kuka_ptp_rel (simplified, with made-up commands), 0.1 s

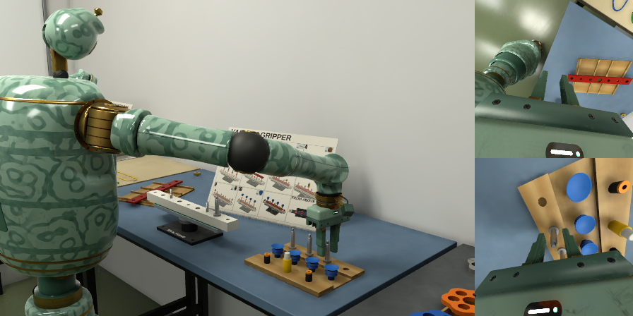R joints 84 61 -97 65 -113 85 -103, 503 -513 45, -1 -1 -100, -99 13 1, 34. L joints 93 88 -74 140 142 -122 15, 289 342 228, -1 0 -100, 99 17 -1, 26. Torso joints 355. Base. Camera -521 -1283 586, 66 72 -23, 73 -68 -1

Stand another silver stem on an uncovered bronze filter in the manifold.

R: PTP_REL {A1 -0.09, A2 0.43, A3 0.15, A4 0.74, A5 -0.16, A6 -0.52, A7 0.59}
R: GRIP(0.0)
